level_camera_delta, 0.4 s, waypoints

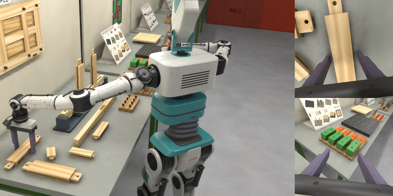R 160 717 2163, -26 50 83, 95 0 30, 82. L -539 924 1224, 0 100 0, -98 0 21, 76. Base. Camera 939, 3 45 89, 100 -6 0

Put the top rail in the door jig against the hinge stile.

R500500500 L500500500500500500441 B500500500
